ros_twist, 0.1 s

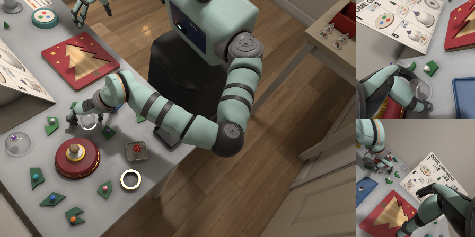R 459 -111 198, 0 0 -100, 100 0 0, 81, tips 13 -10 103, 18 89 104, 3 90 105. L 612 71 21, 0 0 -100, -87 50 0, 56, tips 13 -5 104, 18 -73 105, 3 -74 105. Base. Camera 754 443 725, -45 -26 -85, -74 64 20

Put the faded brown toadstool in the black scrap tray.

right_twist: {linear: {x: 0.000, y: 0.000, z: 0.000}, angular: {x: 0.00, y: 0.00, z: 0.00}}
right_gripper: {position: 0.081}
right_thumb: {thumb_x: 0.000, thumb_y: 0.000, thumb_z: 0.000}
right_index: {index_x: 0.000, index_y: 0.000, index_z: 0.000}
right_middle: {middle_x: 0.000, middle_y: 0.000, middle_z: 0.000}
left_twist: {linear: {x: 0.012, y: 0.000, z: 0.083}, angular: {x: 0.00, y: 0.00, z: 0.00}}
left_gripper: {position: 0.056}
left_thumb: {thumb_x: 0.000, thumb_y: 0.000, thumb_z: 0.000}
left_index: {index_x: 0.000, index_y: 0.000, index_z: 0.000}
left_middle: {middle_x: 0.000, middle_y: 0.000, middle_z: 0.000}
cmd_vel: {linear: {x: 0.000, y: 0.000}, angular: {z: 0.00}}
